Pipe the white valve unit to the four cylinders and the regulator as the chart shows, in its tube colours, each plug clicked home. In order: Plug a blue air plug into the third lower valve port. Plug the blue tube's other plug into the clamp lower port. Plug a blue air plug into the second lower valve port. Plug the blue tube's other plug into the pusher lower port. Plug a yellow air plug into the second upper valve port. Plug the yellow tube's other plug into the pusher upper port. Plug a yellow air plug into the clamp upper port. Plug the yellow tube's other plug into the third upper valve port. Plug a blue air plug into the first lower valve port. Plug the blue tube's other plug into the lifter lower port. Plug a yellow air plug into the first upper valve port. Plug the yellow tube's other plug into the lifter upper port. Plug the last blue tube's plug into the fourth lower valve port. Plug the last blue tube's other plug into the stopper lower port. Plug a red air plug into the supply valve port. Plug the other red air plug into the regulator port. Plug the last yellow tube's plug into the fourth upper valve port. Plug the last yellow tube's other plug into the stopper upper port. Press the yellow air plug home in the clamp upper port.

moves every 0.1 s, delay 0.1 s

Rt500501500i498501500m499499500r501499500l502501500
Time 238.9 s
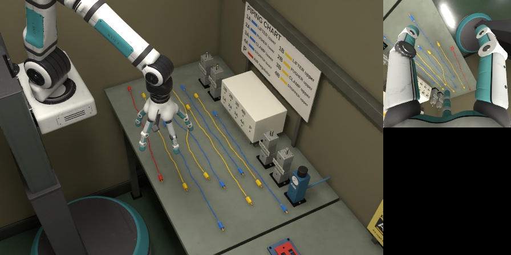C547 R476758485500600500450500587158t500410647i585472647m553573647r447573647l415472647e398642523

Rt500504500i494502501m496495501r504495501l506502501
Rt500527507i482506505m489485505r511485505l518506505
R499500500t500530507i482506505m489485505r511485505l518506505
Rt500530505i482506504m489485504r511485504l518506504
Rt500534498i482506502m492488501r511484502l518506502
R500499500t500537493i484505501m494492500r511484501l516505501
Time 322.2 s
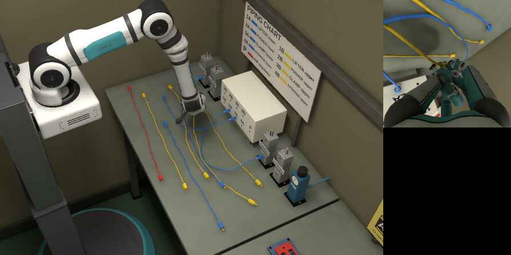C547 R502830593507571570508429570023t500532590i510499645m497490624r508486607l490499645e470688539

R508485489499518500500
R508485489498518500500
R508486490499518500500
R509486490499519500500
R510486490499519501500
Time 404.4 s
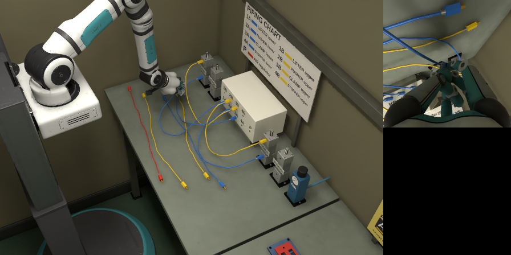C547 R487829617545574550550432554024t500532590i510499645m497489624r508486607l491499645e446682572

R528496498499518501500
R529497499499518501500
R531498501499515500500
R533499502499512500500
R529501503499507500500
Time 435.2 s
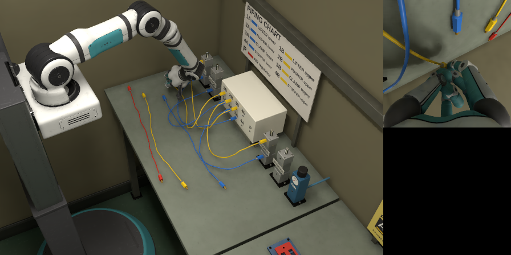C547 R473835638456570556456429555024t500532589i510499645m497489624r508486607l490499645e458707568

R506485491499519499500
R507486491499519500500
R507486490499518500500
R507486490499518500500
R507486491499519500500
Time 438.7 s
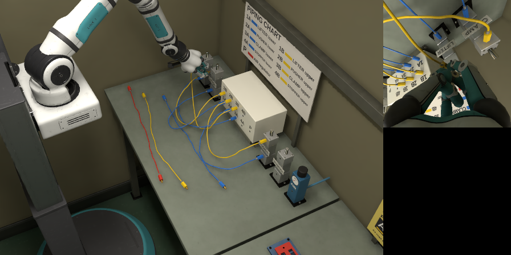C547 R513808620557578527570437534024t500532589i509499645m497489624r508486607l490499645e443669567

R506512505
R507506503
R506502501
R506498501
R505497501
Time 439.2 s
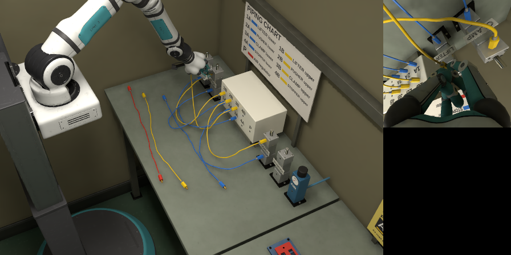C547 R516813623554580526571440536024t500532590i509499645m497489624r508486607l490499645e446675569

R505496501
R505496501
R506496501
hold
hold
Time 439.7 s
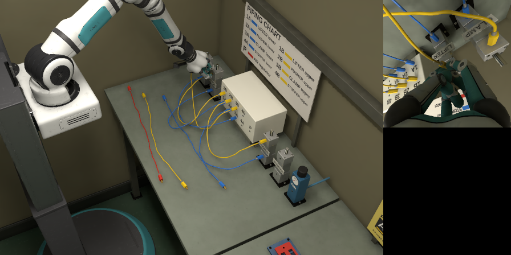C547 R518812624554580526572440536024t500532589i509496645m497489624r508486607l490496645e446676568

hold
Ri507498500l493498500
hold
Ri508498500l492498500
Ri506498501
Ri501500501l499500501
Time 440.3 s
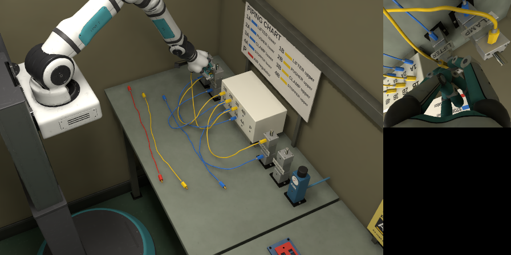C547 R519812624554580527571440536024t500532590i516494645m497489624r508486607l483494645e446676568

Ri499501502l501501502
Rl502501502
hold
hold
R496499496501501498500
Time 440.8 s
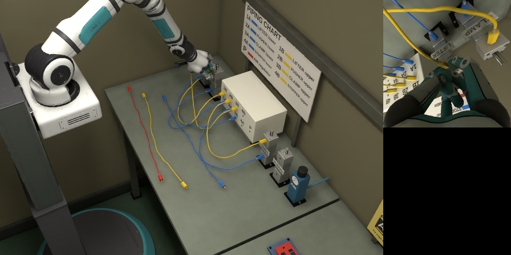C547 R519812624554580527571440536024t500532589i516495647m497489624r508486607l484494647e446676568

R491500494502501497500
R489500494502500496500
R489499494502500495500
R489500494503501495500
R490501494503501495500
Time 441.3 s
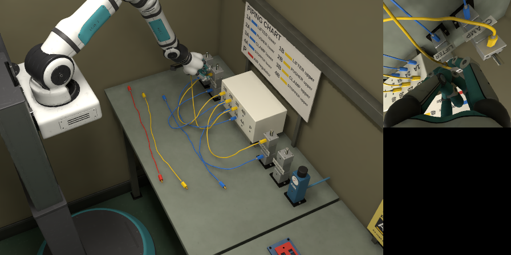C547 R515812622559575528567434533024t500532590i516495647m497489624r508486607l484495647e445675569

R493504495502500495500
R495506497502500496500
hold
R499501498
hold
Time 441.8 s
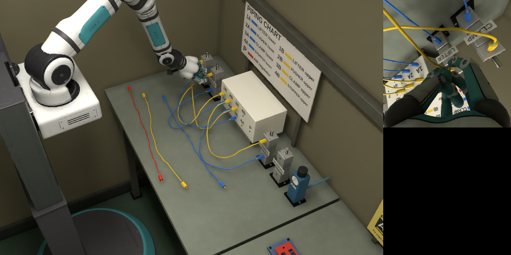C547 R512814621564570530564429530024t500532590i516495647m497489624r508486607l484495647e444677571

hold
Ri493503499l507503499
hold
Ri493502499l507503499
Ri496501500l504501500
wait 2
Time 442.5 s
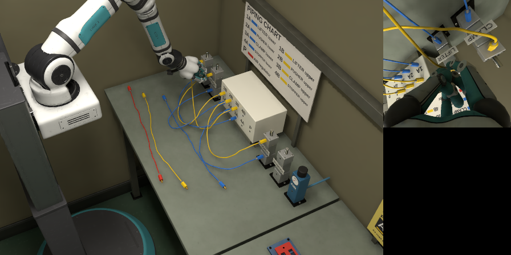C547 R512814621564571530564429530024t500532589i509497646m497489624r508486607l491497647e444677571

hold
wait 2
R505498501
R509498503
R510498504
R510496504i499503499l502503499
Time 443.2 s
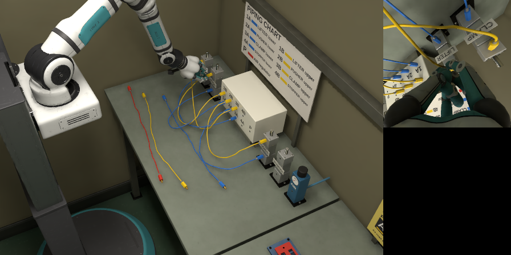C547 R513814621564571530564429531024t500532590i508495647m497489624r508486607l491496647e445677571

R511496504i498508499l503507498
R512497504i498512498l504511497
R513496505i497514497l505515496
R514495505i496514497l507515495
R515494506i494515496l508515494
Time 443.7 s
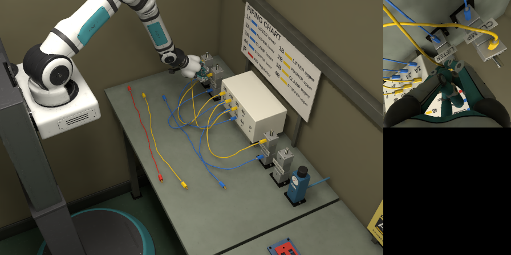C547 R514814622563572530565430531024t500532589i508493647m497489624r508486607l492493647e445677571

R512495505i500503499l501502499
R508496503i500504498l501504498
R504498500i500508497l501507497
R502500500i499513496l501512496
Ri497514496l502513496
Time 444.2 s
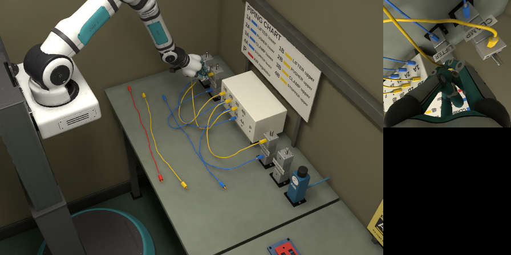C547 R515813622563571530564430531024t500532589i509494647m497489624r508486607l492494647e445677570

Ri496514497l502514496
hold
Ri507497501l493497501
R506495501i507496501l494494501
Ri507495501l494493501
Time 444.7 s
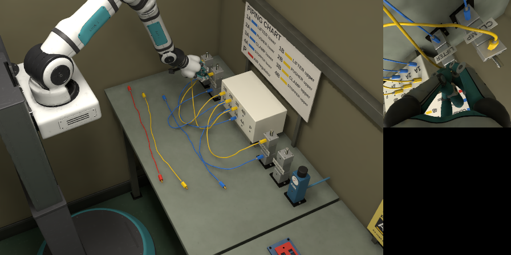C547 R514814622563571530564430531024t500532590i508499646m497489624r508486607l490499646e445677571

Ri508498500l493496500
Ri508499500l492498500
Ri508500500l497501499
Ri501501500l501502500
Ri496501500l504502500
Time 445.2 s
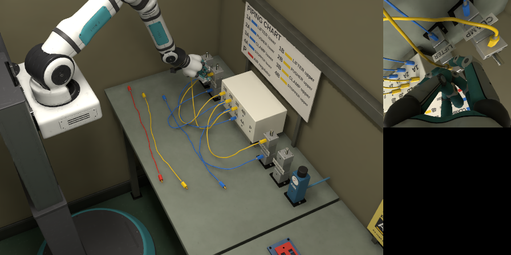C547 R516813622564571530564429530024t500532589i520494646m497489624r508486607l480493646e445677570

Rl503501501
hold
Ri498500500
Rl501500500
hold
R499497498
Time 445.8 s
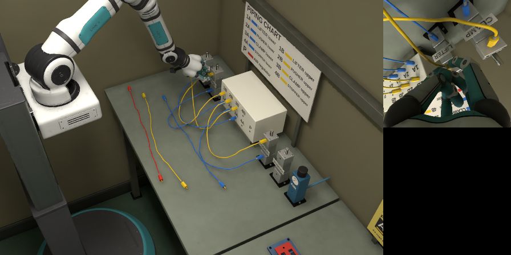C547 R516813622564570530564429530024t500532590i516495646m497489624r508486607l484495647e445677570

R492492496
R484486493500498500500
R477483491500492500500
R474483491500487500500
R475487492500483500500
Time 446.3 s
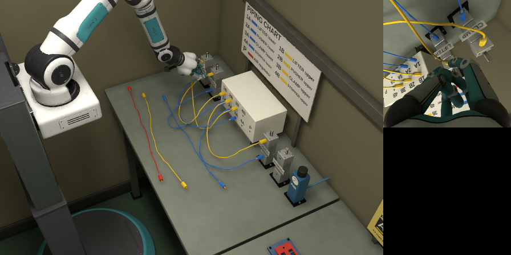C547 R508807620562570535561429535024t500532589i516495646m497489624r508486607l484495647e442671569

R477491493500481500500
R479495494500481500500
R478497495501481500500
R478499496501481500500
R478500496500480500500
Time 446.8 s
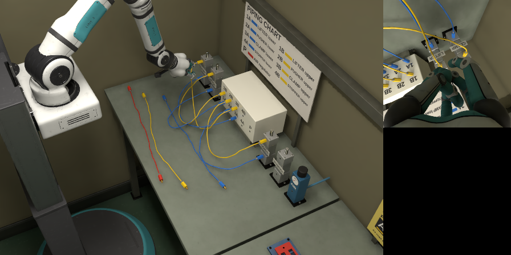C547 R496804618547570554546429553024t500532589i516495646m497489624r508486607l485495647e442664562

R478502496500480500500
R478504496501481500500
R480507497501481501500
R481509497500480501500
R482511497500480500500
